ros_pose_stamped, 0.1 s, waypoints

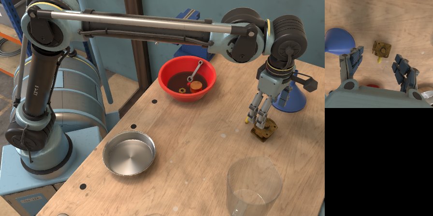R 520 721 972, 0 0 -100, 53 -85 0, 93. Camera 1053 351 1701, -65 9 -76, 22 97 -7
pose: {position: {x: 0.5197, y: 0.7210, z: 0.9716}, orientation: {x: 0.961, y: 0.277, z: -0.002, w: 0.000}}
gripper: {position: 0.0928}

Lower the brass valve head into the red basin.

pose: {position: {x: 0.5281, y: 0.7166, z: 0.9413}, orientation: {x: 0.961, y: 0.277, z: -0.002, w: 0.000}}
